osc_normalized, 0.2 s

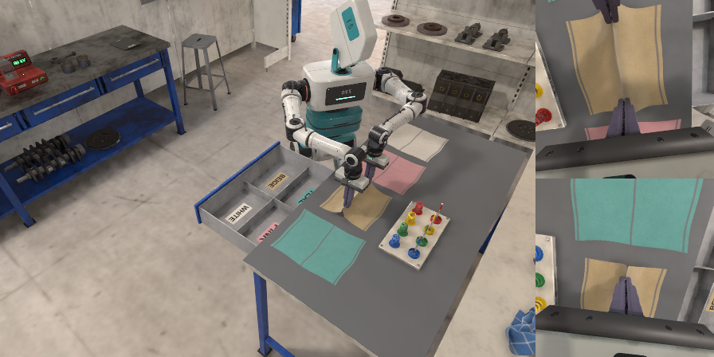R 611 -165 905, 0 0 -100, -82 -57 -1, 2. L 510 -21 906, 0 0 -100, -82 -58 0, 2. Base. Camera 1581 -745 2052, -72 17 -67, 26 97 -2

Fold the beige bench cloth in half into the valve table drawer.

[-0.006, 0.005, 0.136, 0.000, 0.000, 0.000, 1.00, -0.005, 0.003, 0.128, 0.000, 0.000, 0.000, 0.99, 0.000, 0.000, 0.000]
